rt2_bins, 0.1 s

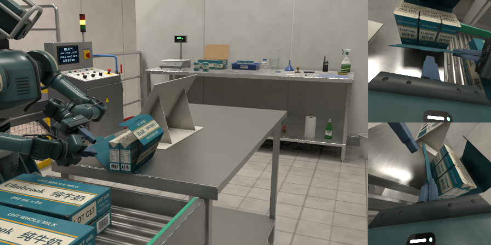R 451 -211 61, 45 84 -31, 70 -11 71, 1. L 415 -110 77, 83 -25 -50, -29 -96 0, 0. Base. Camera 945 -1456 471, -13 96 -23, 99 14 0

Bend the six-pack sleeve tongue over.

0 128 128 128 128 128 128 255 129 127 128 128 128 128 253 128 128 128
